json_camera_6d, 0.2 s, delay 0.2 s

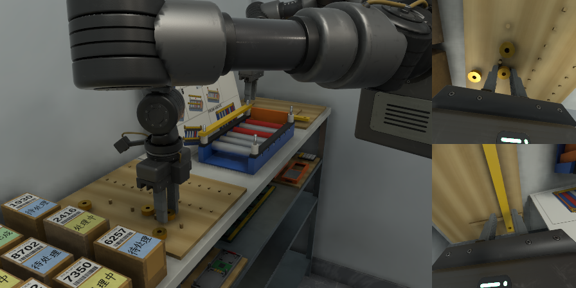R 122 -165 1340, -4 92 40, -49 33 -81, 32. L -95 132 731, 0 93 38, 48 -33 81, 26. Camera 1247, 0 -92 -38
{"right": {"position": [0.122, -0.165, 1.340], "rotation": [0.873, 0.223, -0.434, -0.487, 0.334, -0.807], "gripper": 0.032}, "left": {"position": [-0.095, 0.132, 0.731], "rotation": [-0.875, -0.183, 0.449, 0.485, -0.331, 0.810], "gripper": 0.026}}

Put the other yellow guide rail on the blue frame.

{"right": {"position": [0.122, -0.166, 1.340], "rotation": [0.873, 0.224, -0.433, -0.487, 0.336, -0.806], "gripper": 0.032}, "left": {"position": [-0.080, 0.101, 0.737], "rotation": [-0.874, -0.180, 0.450, 0.485, -0.342, 0.805], "gripper": 0.013}}
